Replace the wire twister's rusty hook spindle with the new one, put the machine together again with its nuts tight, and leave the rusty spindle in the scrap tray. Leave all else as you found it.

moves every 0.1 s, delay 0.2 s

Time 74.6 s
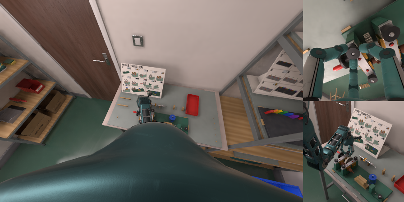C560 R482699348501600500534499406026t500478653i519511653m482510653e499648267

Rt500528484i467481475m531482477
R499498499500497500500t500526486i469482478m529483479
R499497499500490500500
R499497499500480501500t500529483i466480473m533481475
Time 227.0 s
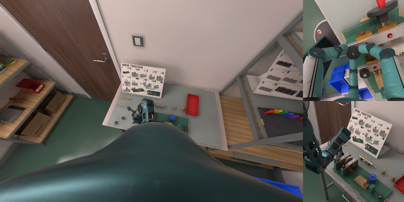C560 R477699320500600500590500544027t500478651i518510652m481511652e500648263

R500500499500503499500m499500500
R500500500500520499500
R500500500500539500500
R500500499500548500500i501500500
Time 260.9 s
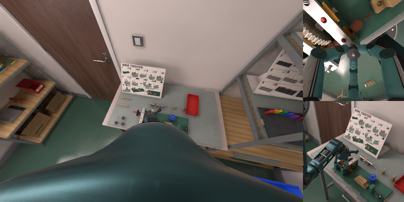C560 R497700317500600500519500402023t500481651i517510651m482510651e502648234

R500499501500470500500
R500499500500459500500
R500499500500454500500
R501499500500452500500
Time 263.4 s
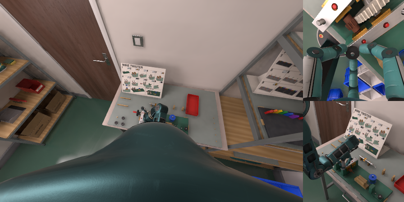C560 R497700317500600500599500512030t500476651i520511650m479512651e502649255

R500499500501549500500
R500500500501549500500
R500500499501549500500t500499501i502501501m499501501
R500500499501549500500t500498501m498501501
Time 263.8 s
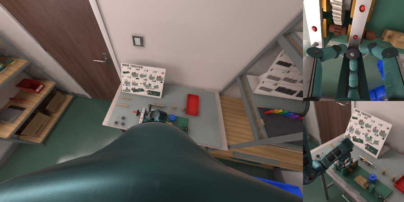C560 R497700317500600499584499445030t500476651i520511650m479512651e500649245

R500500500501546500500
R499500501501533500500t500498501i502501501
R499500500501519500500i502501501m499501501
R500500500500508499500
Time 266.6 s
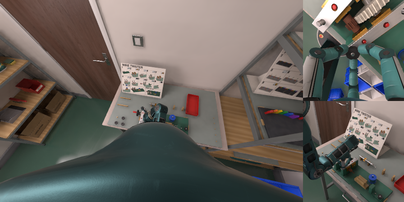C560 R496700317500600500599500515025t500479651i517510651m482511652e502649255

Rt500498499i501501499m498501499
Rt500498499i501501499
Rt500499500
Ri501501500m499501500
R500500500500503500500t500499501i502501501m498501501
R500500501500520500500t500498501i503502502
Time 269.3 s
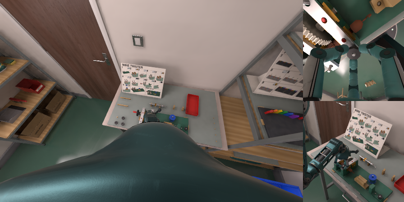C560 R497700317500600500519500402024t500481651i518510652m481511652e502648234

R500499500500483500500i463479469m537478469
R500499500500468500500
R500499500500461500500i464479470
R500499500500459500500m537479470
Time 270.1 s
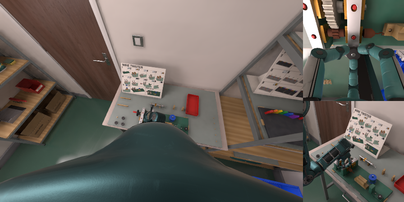C560 R496700317500600500583500444021t500482651i516509651m482510651e500649241

R502499499499459500500
R502500499499462500500
R502499500499476500500
Rt500528482i466480472m536479471
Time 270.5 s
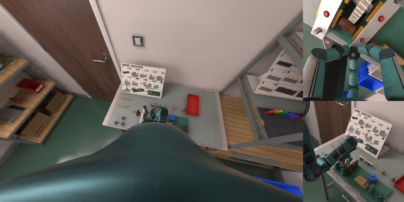C560 R496700317500600500600500501021t500482651i516509651m482510651e502649251

hold
hold
Rt500515493i481489489m520488489
Rt500500501i499500500m501500500
Rt500499500i501500500m499500500
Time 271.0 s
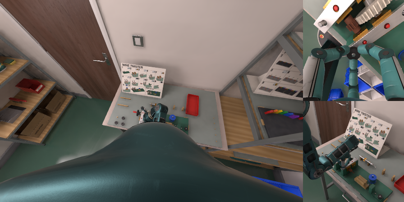C560 R496700317500600500599500516021t500482651i516509651m482510651e503649255

R502500499t500499499
Rt500499498i501500499m499501499
Rt500499499i502501500m498501500
Rt500499500i502501500
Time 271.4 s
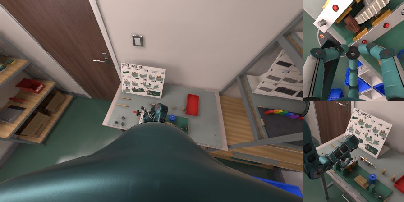C560 R496700317500600500599500515026t500479652i518510652m480511652e503649255

Rt500499500
R500500500500510500500
R500500500500530500500
R500500500501544499500
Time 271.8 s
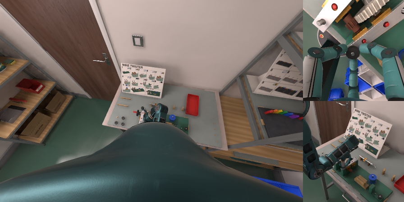C560 R497700317500600499599500513030t500477651i520511651m479512652e502649255

R500500499501548499500i501501500
R500500499501548500500
R500499500501548500500
R500499500501548500500t500498500i501501500m499501500
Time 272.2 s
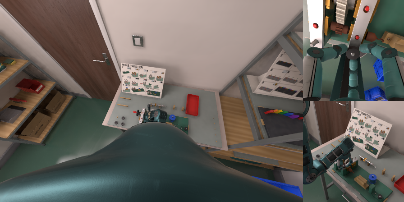C560 R497700317501600499588499452031t500477651i520512651m479512652e501649246

R500500500501548499500t500497501i502501501
R500500500501540499500m498501501
R500499501501525500500t500498501
R499499500500513500500
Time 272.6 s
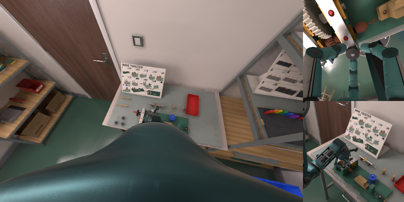C560 R497700317501600499535499406034t500475651i522513652m478513652e501648235

R499500500500505500500
hold
hold
Rt500504500i496498500m505497500
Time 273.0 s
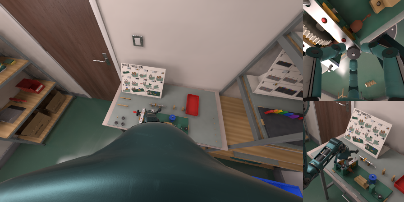C560 R497700317500600500518500402036t500473652i523513652m477513653e502648234

hold
Rt500504500i496498500m505497500
Rt500504500i496498500m504498500
Rt500499500i499500500m502499499
Rt500507497i489493495m512493494
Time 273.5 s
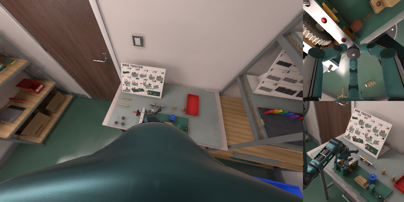C560 R497700317500600500518500402029t500477652i519511652m480511653e502648234

Rt500516492i478487487m523487486
Rt500524487i469482478m532482477
R500500500500491500500t500521489i472484480m530483479
R500499500500474500500t500517491i476486483m527485482
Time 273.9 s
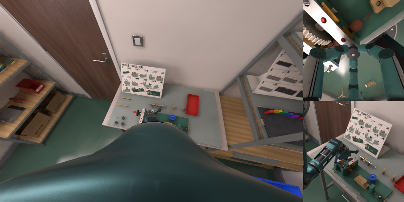C560 R497700317500600500519500402023t500481651i517510652m482510652e502648234

R500499500500463500500i476486484
R500499500500459500500t500518490i475486483m528484481
R500499500500459500500t500522488i471484479m532482477
R500499500500459500500t500524486i468482475m535480473
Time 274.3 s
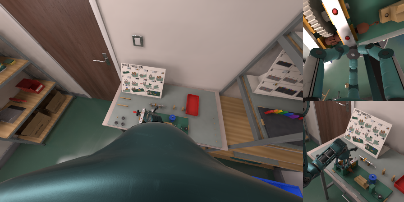C560 R497700317501600500555500417022t500481651i516509651m482510652e501648236

R501499499500459500500t500526484i466481472m537479470
R501499499499459500500i466481473m536479471
R501499499499459500500t500525485i467481474
R501499499499459500500
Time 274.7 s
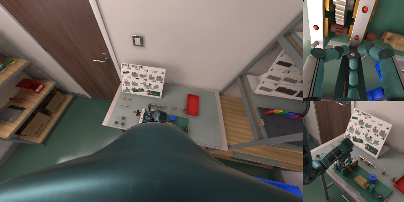C560 R496700317501600500593500464021t500482650i516509651m483510652e501649244

R501499499499468500500t500513493i481490489m521488488
R501499499499485500500t500501500i499500500m501500500
Rt500499500i501500500m499500500
R501500499500500500500t500499500i501501500m499501500
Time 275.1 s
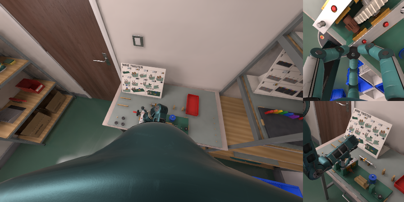C560 R496700317500600500599500515022t500481651i516509651m482510652e502649254

Rt500499499i501500499m499501499
Rt500498499i501501499m498501499
Rt500498500i502501500m498501500
Rt500498500i502501500
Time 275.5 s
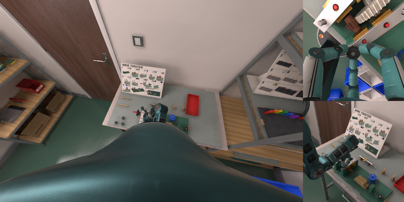C560 R496700317500600500599500516027t500478651i519511652m480511652e502649255

R501500500500511500500t500499500
R500500500500530500500i502501500m498501500
R500500500500544500500t500499501i502501500
R500500500501548499500t500498501
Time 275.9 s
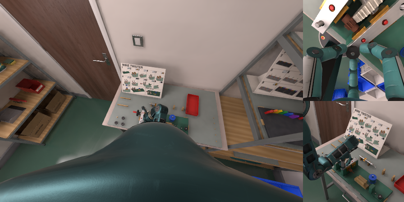C560 R497700317500600500600500503031t500476651i521512652m479512652e502649254

R500499500501549499500t500498502i502501501
R500499500501548500500t500498501
R500500500501548500500
R500500500501548499500
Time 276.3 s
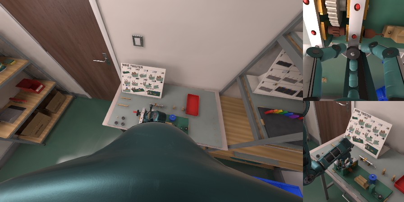C560 R497700317500600499577499437035t500474652i523513652m477513652e500649243

R500499500501539499500
R499499500501525500500
R499500500501513500500
R500500500500505500500
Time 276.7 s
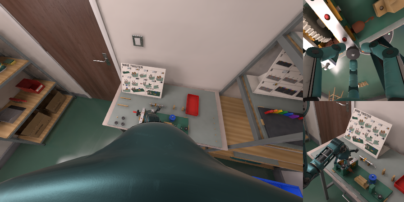C560 R497700317500600500526499403037t500473652i523513652m477513652e501648235

R500500500
hold
Rt500505500i496498500m504498500
hold
Rt500505500i496497500
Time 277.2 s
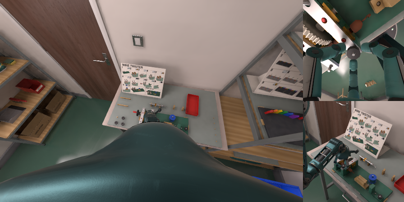C560 R497700317500600500518500402037t500473652i523513652m477513652e502648234

Rt500504500i496497500m504498500
Rt500501500i499499500m501500500
Rt500513494i484491491m516491492
Rt500523487i472484480m528484481
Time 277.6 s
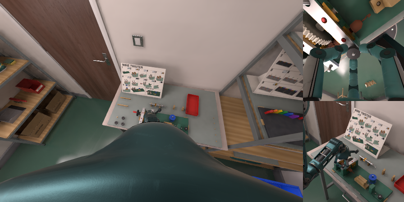C560 R497700317500600500519500402026t500479653i519511653m481511652e502648234

Rt500525486i470483478m531482478
R500499500500491500500t500523487i472484480m529483479
R500499499500475500500t500523487i472484480m530482479
R500499499500463500500m530482478
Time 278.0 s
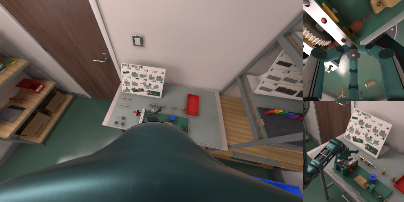C560 R497700317500600500520500402021t500482651i516509651m482510651e502648234

R500499499500459500500t500525486i471483479m532481477
R500499499500458500500t500526484i469482476m534480474
R501499499500458500500
R501499499499459500500m533480474
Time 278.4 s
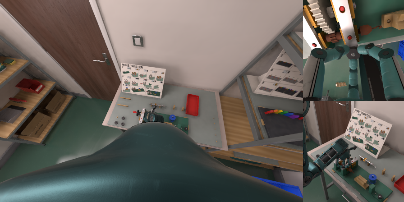C560 R497700317501600500567500426021t500482651i516509651m482510651e500648237

R501499499499459500500
R501499499499459500500
R502500499499459500500t500526484i468482476m534480473
R502499499499468500500
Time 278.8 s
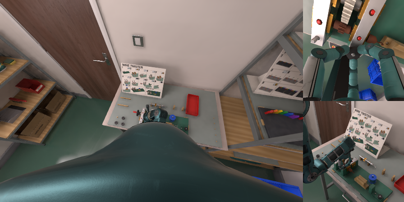C560 R497700317501600500598499478021t500482651i516509651m482510651e501649247

R502499499499484500500
hold
hold
Rt500521488i475486483m528484481
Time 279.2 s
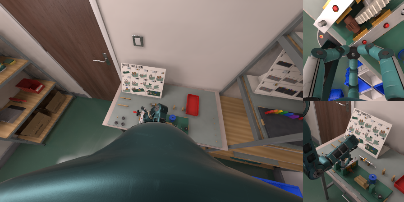C560 R496700317500600500599500515021t500482651i515509651m482510651e503649254

Rt500507497i491495496m510494496
Rt500499500i500500501m500500501
R502500499500500500500t500499500i501500500m499501500
Rt500499499i501501499m499501499
Rt500499499i501501499m499501499
Rt500498499i502501499m497501499
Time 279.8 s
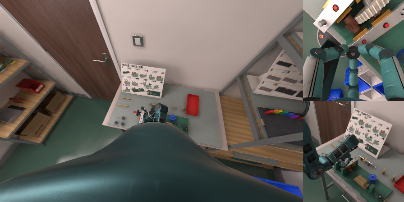C560 R496700317500600500599500516025t500479652i517510652m481511652e503649255

Ri502501500m498501500
R500500500500504500500t500499500
R500500500500520500500
R500499500500538500500
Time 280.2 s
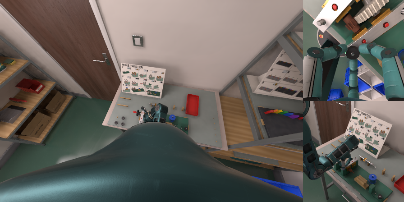C560 R497700317500600500599500515030t500477651i519511651m479512651e502649255

R500500499500547500500t500499501i502501501
R500500499500548499500t500498501i503502501m499501501
R500500499500548499500t500498501
R500500500501548500500t500498501i502501501
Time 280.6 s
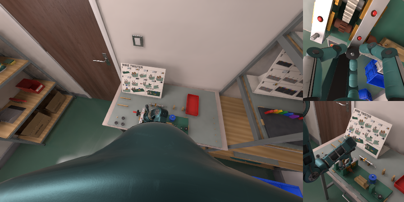C560 R497700317500600499595500468031t500476651i520511651m478513651e501649247

R500500500501548500500
R500500500501546499500m499500500
R499500500501533499500i501500500
R499499500501518500500
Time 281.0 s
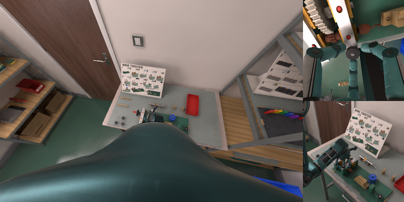C560 R497700317500600499550499414036t500474652i523513652m477513652e500648237

R500499500500508500500
R500500500
hold
Rt500503500i498499500m502499500
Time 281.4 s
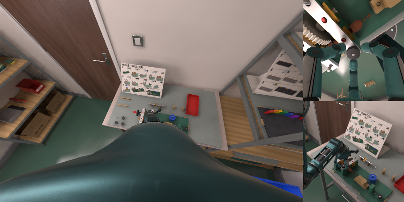C560 R497700317500600500519500402037t500473653i523513652m477513652e502648234

Rt500505500i496498500m504498500
Rt500505500
Rt500505500i496498500m504498500
Ri496498500m504498500
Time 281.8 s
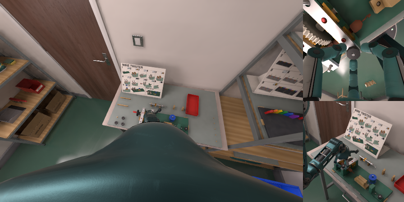C560 R497700317500600500519499402033t500476653i522513652m478513652e502648234

Rt500506497i492496497m507496497
Rt500518491i479488487m521488487
Rt500524486i472484480m529483480
R500499500501497500500t500517491i480489488m522488487
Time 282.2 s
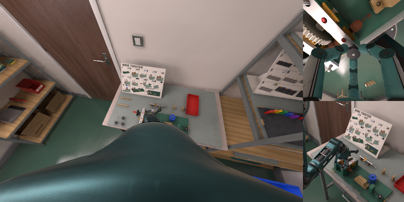C560 R497700317500600499519499402025t500480653i518510652m481511653e502648234

R500499500500483500500
R500499499500468500500i480489488m522487486
R500499499500460500500t500519490i478487486m525486484
R500499500500459500500t500522488i475486483m528484481
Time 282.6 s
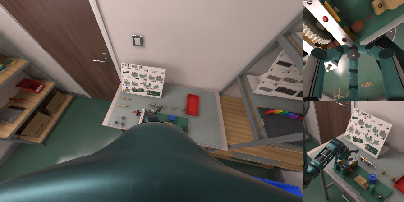C560 R497700317500600500529500404022t500481651i516509651m482510652e501648234

R501499500500459500500t500525485i472484479m531482477
R501499499500459501500t500526485i470483478m532481476
R501499499499458500500
R501499499499459500500
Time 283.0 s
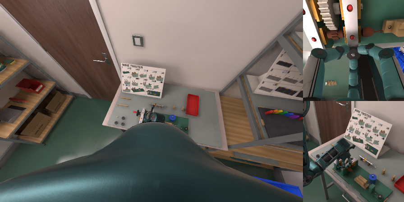C560 R497700317501600500578500437021t500482651i516509651m482510651e500649240

R502499499499459500500m532481476
R502499499499462500500t500520489i477487485m525485483
R502499499499476500500t500507497i492495496m509494496
R502499499499491500500t500499500i501500500m500500501
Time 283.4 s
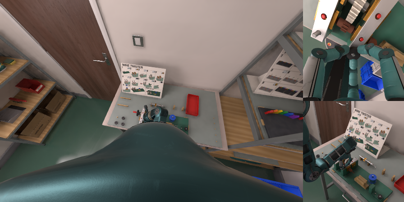C560 R496700317500600500600500494021t500482651i515509651m482510651e502649251

Rt500499500m499501500
Rt500499500i501501500m499501500
Rt500499499i501501499m498501499
Rt500498499i503502499m497502499
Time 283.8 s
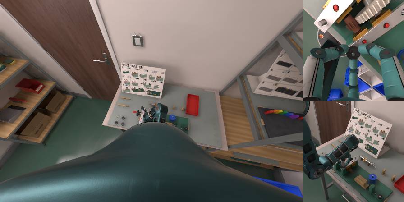C560 R496700317500600500599500516026t500479652i517510651m481511652e503649255

Rt500498499m498501500
Ri502501500
hold
R500500500500503500500
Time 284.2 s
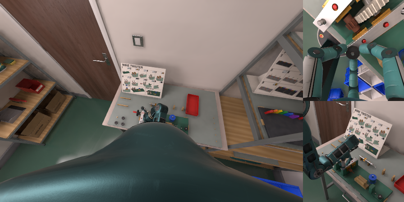C560 R497700317500600499599500515032t500476651i520512650m478513651e502649255

R500500500500520500500
R500500500500538499500i500500501
R500500500501547499500t500498501i502501501m499500500
R500500500501548500500i502501501
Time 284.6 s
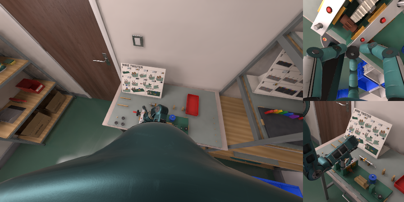C560 R497700317500600499600500495032t500476651i520512651m478513652e502649253

R500500499501549500500t500498501i502501501
R500500500501548500500
R500500500501548499500i501501501m499500501
R500500500501546499500t500499500
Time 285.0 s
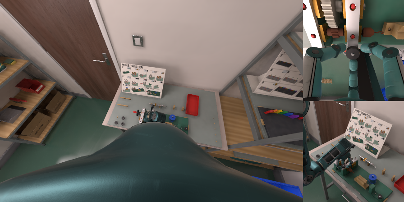C560 R497700317500600499571499430035t500474652i522513652m477513652e500649242

R499499500501533500500
R499499500501518500500
R500500500500508500500
hold
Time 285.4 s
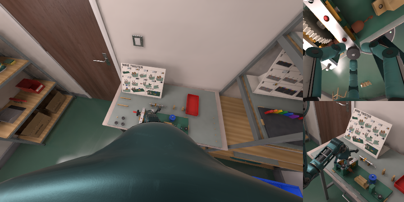C560 R497700317500600500523500403037t500473652i523513653m477514653e501648234

hold
Rt500502500i497498500m503498500
Rt500504500i495497500m505497500
Rm505497500
Rt500504501i495497500m505497500
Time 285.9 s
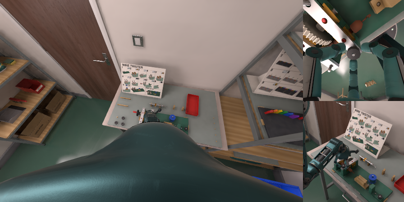C560 R497700317500600500519500402036t500473652i523513653m477513653e502648234

Rt500504500m501499499
Rt500501500i498499500m503498499
R500500500500497500500t500505497i492495495m510494495
R500500500500483500500t500509495i486492492m516491492
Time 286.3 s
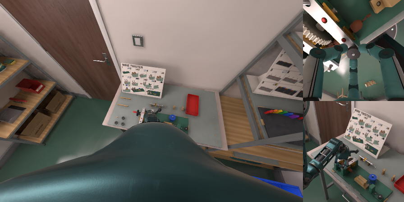C560 R497700317500600500519500402026t500478653i518510653m481511653e502648234

R500500500500468500500t500510495i486492492m516491492
R500500500500461500500t500514493i481489489m521488488
R500500500500459500500t500519490i474485483m528484482
R501499500500458500500t500523487i470483478m532482477
